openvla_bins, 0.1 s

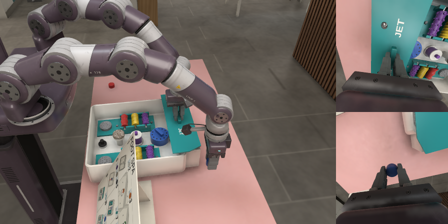R 141 160 884, -1 75 66, -4 -66 75, 31. L 41 17 1080, 1 75 66, -99 10 -11, 13. Base. Camera 1637, 0 -75 -66

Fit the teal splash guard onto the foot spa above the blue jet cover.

128 128 128 128 128 128 63 128 129 129 128 128 128 0 128 128 128
